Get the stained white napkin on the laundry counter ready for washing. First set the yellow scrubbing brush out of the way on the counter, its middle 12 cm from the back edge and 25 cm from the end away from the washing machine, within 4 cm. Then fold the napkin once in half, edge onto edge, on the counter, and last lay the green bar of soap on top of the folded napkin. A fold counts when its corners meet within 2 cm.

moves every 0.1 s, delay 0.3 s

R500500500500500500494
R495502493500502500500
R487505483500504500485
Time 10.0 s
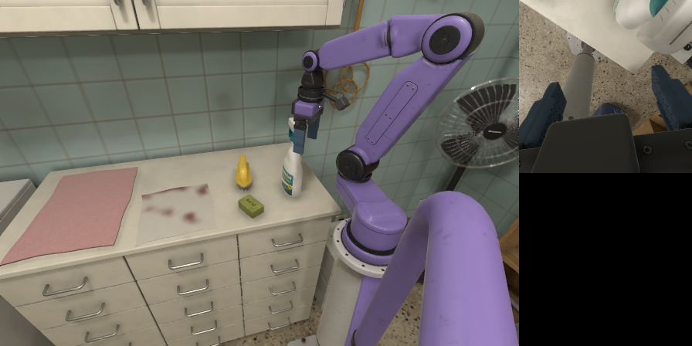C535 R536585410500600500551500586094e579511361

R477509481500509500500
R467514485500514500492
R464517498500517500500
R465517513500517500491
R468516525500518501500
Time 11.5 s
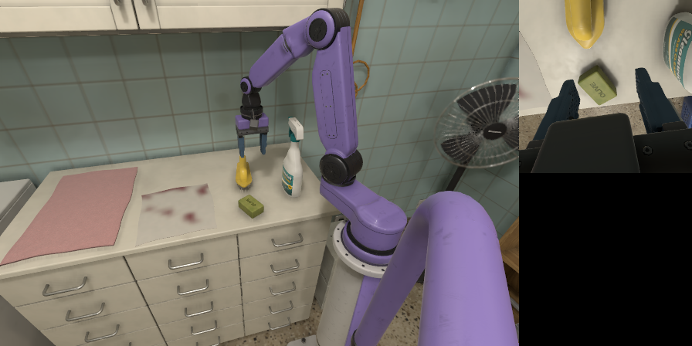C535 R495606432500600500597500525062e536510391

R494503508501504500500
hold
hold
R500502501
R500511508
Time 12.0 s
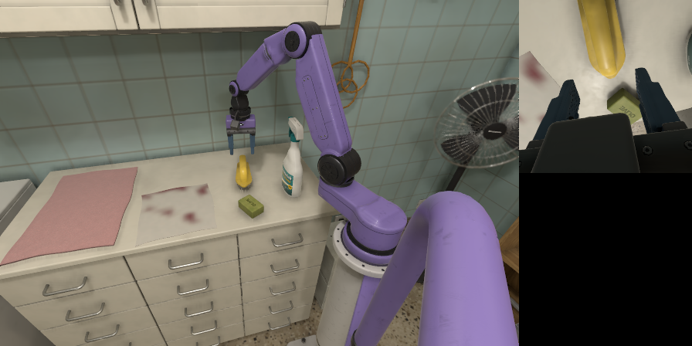C535 R487611442500600500600500507062e526517401

R500522515500499500500
R499533518
R499539517
R500534510
R500525504
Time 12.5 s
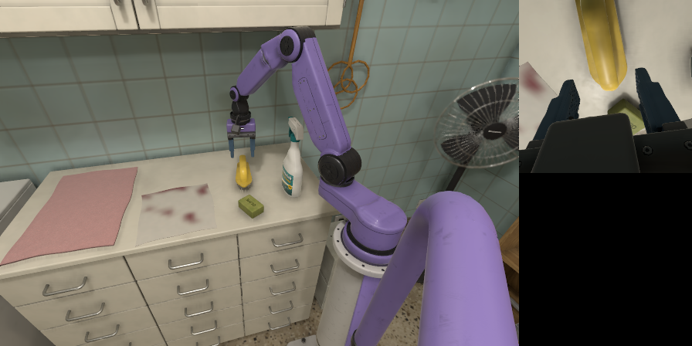C535 R487617447500600500600500508062e524519405

R500513501
R500504500
hold
R500500500500500500460
R500499500500500500460
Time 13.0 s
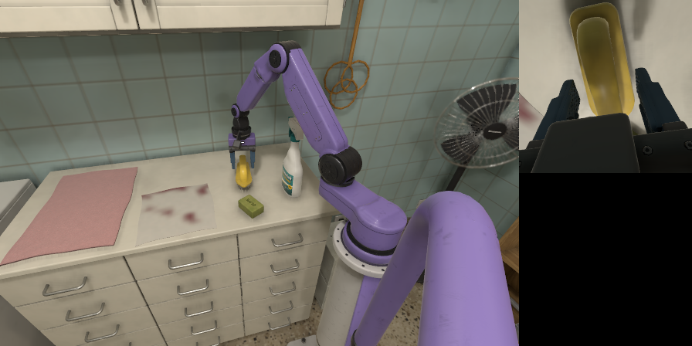C535 R487631451500600500600500508062e518527414

R500500500500500500460
R500500500500500500460
R500500500500500500486
hold
hold
hold
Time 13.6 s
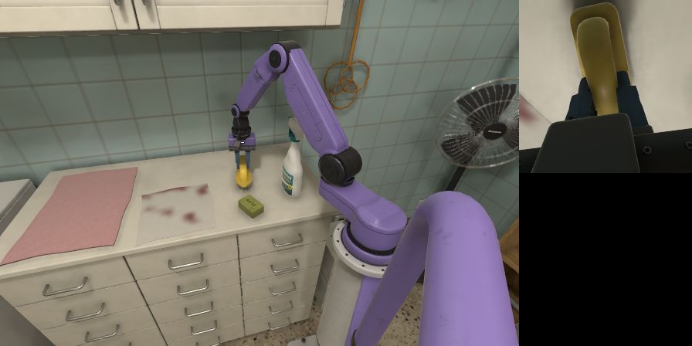C535 R487631451500600500600500508026e518527414

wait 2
R500487502
R500476506
R500474520
R500479534
R501488543
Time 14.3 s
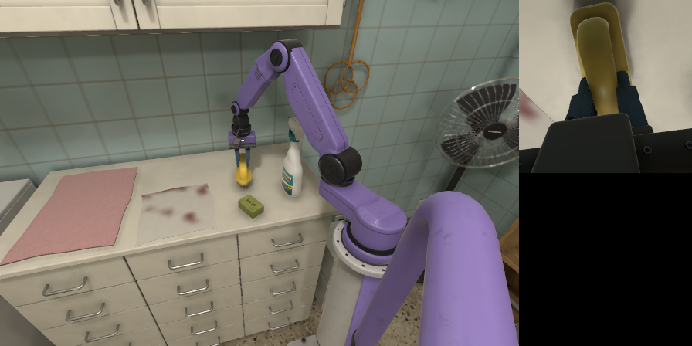C535 R487627451500600500600500508026e519526413

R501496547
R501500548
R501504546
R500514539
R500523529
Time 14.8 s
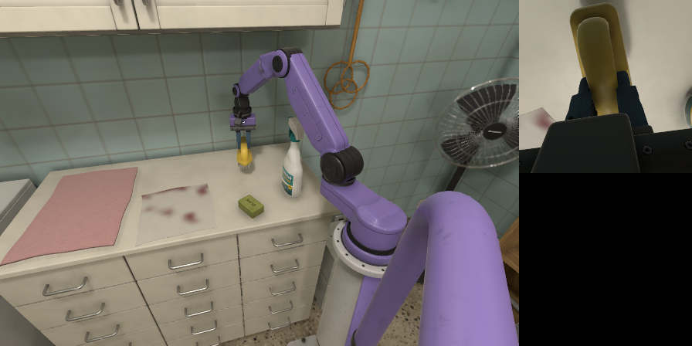C535 R487620472500600499600500508026e521532421

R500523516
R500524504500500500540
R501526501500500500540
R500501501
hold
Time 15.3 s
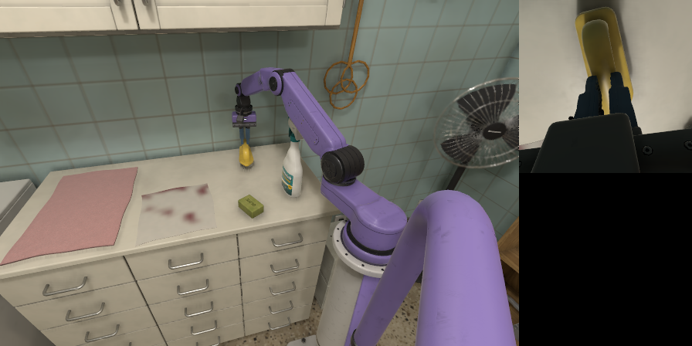C535 R487625488500600500600500508013e519547433

hold
R498501499501500501460
hold
hold
hold
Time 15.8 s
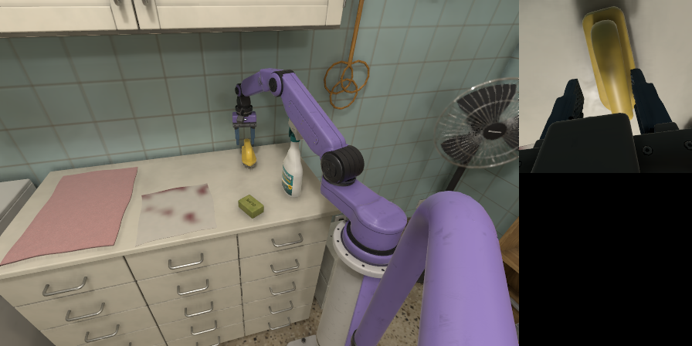C535 R487625488500600500600500508053e520548433

hold
hold
hold
R500501499500500500540
R500501499500500500540
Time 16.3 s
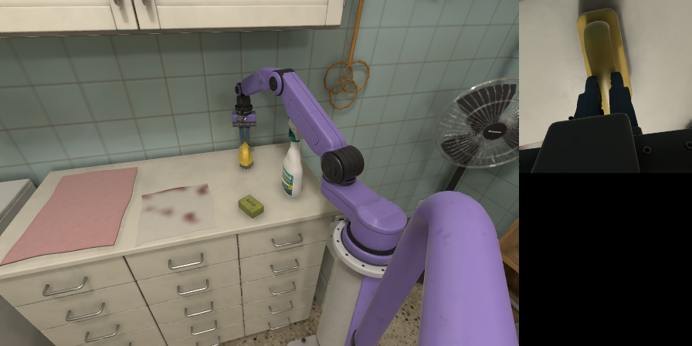C535 R487624488499600500600501508013e520547432

R500501500500500499540
R500501500500500499540
R500501500500500500540
R500500500500500500512
hold
hold
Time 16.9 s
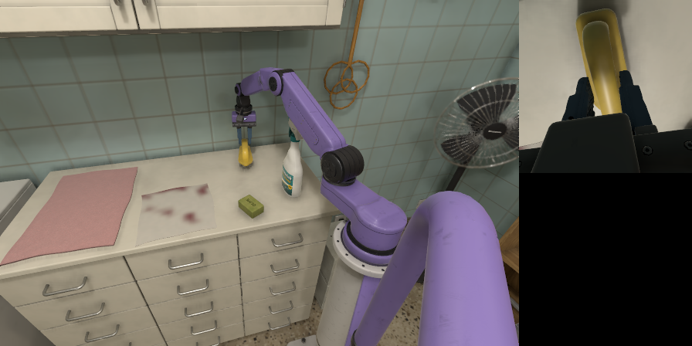C535 R487625488500600500600500508046e519547432

R500496498
R499485491
R495477481500499500500
R487477468500497500500
R480483459500497500503
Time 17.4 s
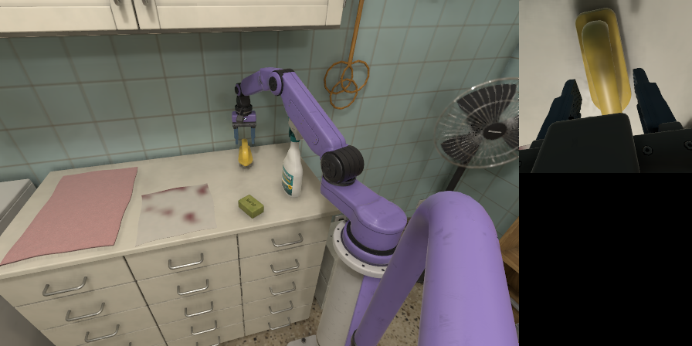C535 R487624488500600500600500508058e520546432

R476491456500497500500
R474497454500497500505
R474499453499497500500
R473499453499496500500
R473498455500496500500
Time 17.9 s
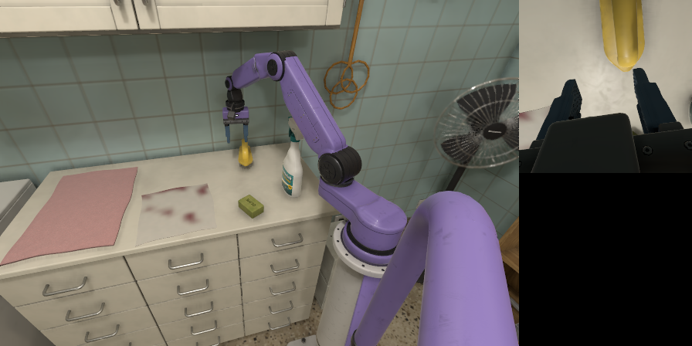C535 R479614470500600501599500513060e517533419

R473498454500497500505
R473499454500497500500
R473499454500496500500
R473499454500496500500
R474499454499497500504
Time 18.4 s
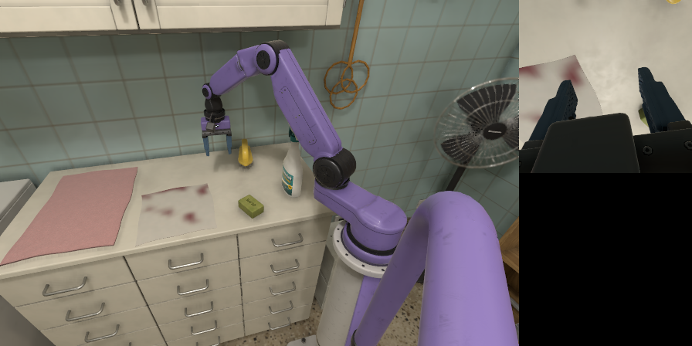C535 R464614444500600501598500519068e510526404

R474499454499497500500
R473499454500496500500
R473499454500496500500
R475499457500497500500
R478499462500498501500
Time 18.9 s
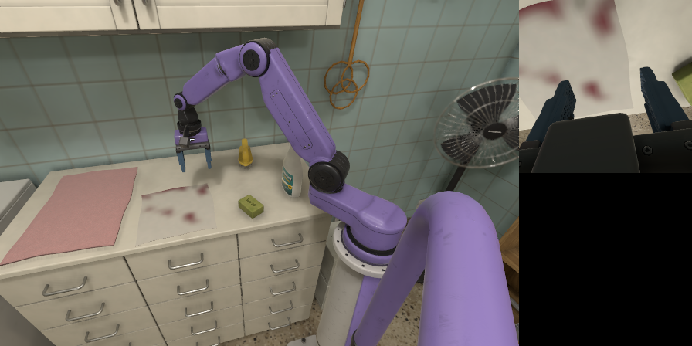C535 R449613418500600500597500525072e502524390

R484500472500498501500
R492500486
R498500497
hold
hold
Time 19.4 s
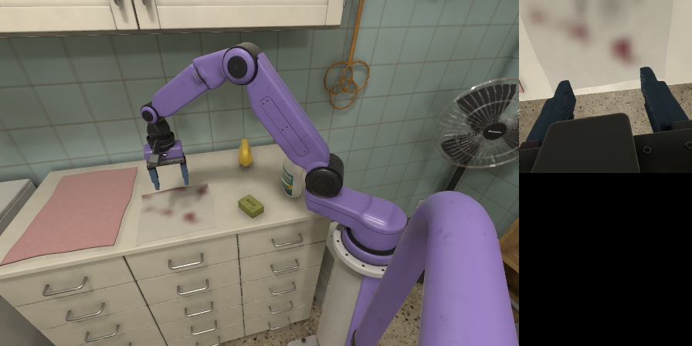C535 R437613397499600501595500531072e495524379

R498510506
R496521511
R495530516499500499500
R494537518
R495541518
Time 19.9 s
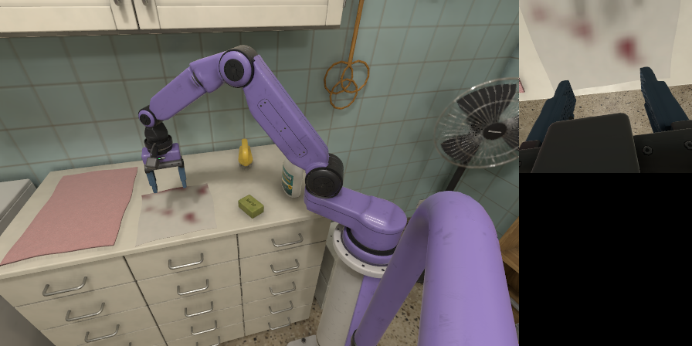C535 R436616397499600501595500531072e493525379

R496541514
R497537509
R498531505
R499522502
R500514500
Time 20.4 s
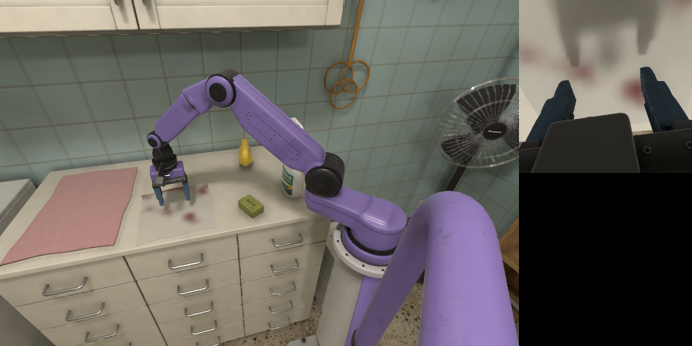C535 R433637406501600500595500531072e484538386

R500507500
hold
hold
R501503500500501500490
hold
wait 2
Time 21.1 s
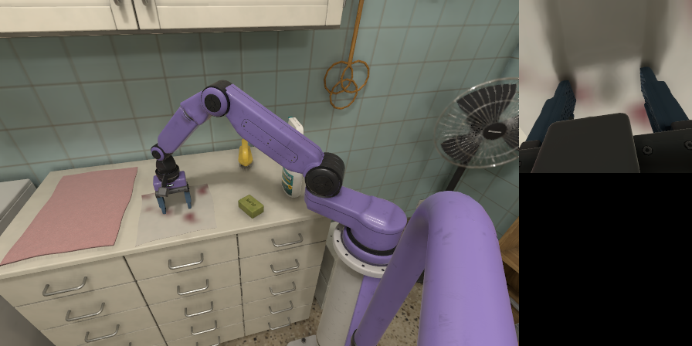C535 R433645407500600500595500531072e481544388

hold
hold
R500503500500500500490
R500503500500500500490
hold
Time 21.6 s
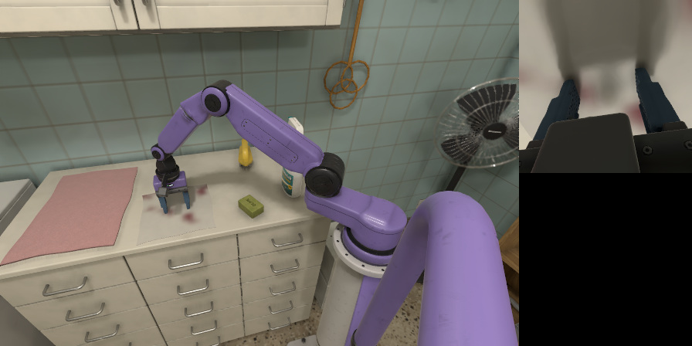C535 R433645407500600500595500530062e481544388

hold
R501503499500500500490
R501503499500500500490
R500503499499500500503
hold
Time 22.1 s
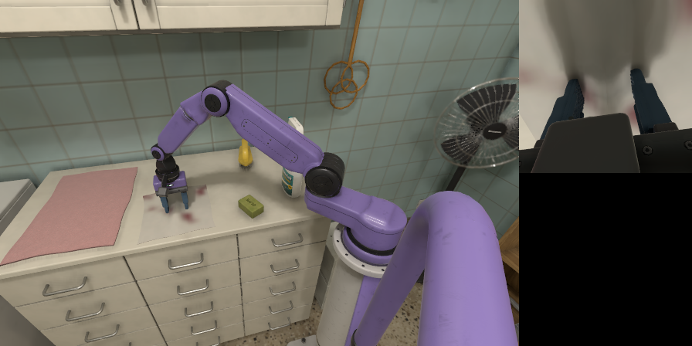C535 R433645407500600500595500530053e481544388

R501503499500500500490
R501503500500500500490
hold
hold
hold
